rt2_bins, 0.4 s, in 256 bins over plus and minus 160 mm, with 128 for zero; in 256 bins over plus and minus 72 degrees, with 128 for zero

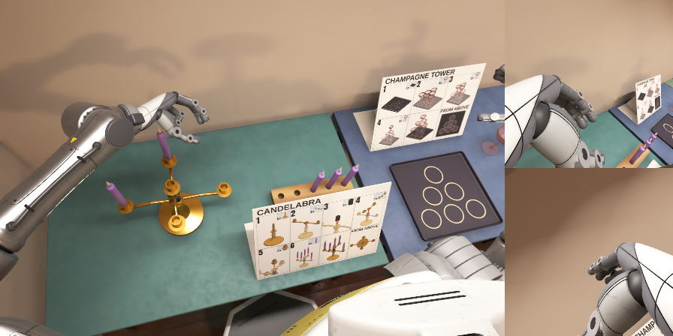R 316 -593 558, 86 50 -11, 51 -80 30, 104, tips 9 -10 133, 25 112 135, 7 113 135, -11 113 131. L 590 29 481, -46 -58 -68, -78 63 -1, 40, tips 14 -23 134, 26 -78 136, 7 -79 136, -11 -43 71. Base. Camera 185 170 1123, 36 -28 -89, -50 -86 7

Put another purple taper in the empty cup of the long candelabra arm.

0 128 128 128 128 128 128 0 128 128 128 128 128 128 128 128 128 128 128 128 110 55 118 128 129 118 157 128 128 128 128 128 128 128 128 128 128 128 128 128 128 128
